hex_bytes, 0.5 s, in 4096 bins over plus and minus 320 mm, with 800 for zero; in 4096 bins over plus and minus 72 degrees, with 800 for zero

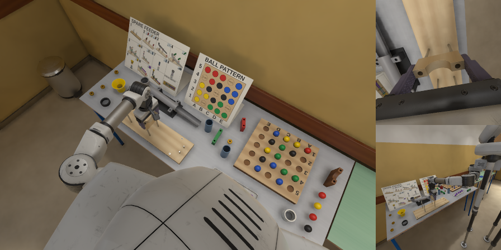R -190 863 474, 0 100 0, -60 0 -80, 90. Base. Camera 1770, -1 89 46, 100 1 0

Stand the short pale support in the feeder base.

8047FD96D800800800461800800800
